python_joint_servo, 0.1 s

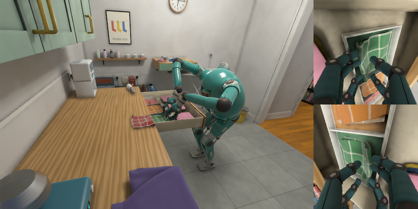R joints 141 28 -121 98 -108 41 104, 565 70 809, 49 17 -85, -85 -11 -51, 23, tips 0 -19 145, 12 22 147, -12 18 146. L joints 95 69 -72 118 -124 65 71, 566 145 809, 50 -16 -85, 85 -10 52, 22, tips 0 19 146, 12 -23 148, -12 -18 147. Torso joints 372. Base. Camera 940 1108 1433, -24 -86 -44, -97 25 3
right.servo_j([2.466, 0.483, -2.106, 1.702, -1.881, 0.724, 1.820])
right.gripper.move(0.023)
right.move_thumb(0.000, -0.019, 0.145)
right.move_index(0.012, 0.022, 0.147)
right.move_middle(-0.012, 0.018, 0.146)
left.servo_j([1.657, 1.204, -1.252, 2.065, -2.161, 1.138, 1.237])
left.gripper.move(0.022)
left.move_thumb(0.000, 0.019, 0.146)
left.move_index(0.012, -0.023, 0.148)
left.move_middle(-0.012, -0.018, 0.147)
torso.move(0.372)
base.move(0.000, 0.000, 0.000)

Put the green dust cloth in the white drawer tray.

right.servo_j([2.486, 0.493, -2.099, 1.727, -1.882, 0.738, 1.831])
right.gripper.move(0.024)
right.move_index(0.012, 0.024, 0.148)
right.move_middle(-0.012, 0.018, 0.147)
left.servo_j([1.682, 1.225, -1.260, 2.087, -2.138, 1.134, 1.247])
left.gripper.move(0.021)
left.move_index(0.012, -0.020, 0.147)
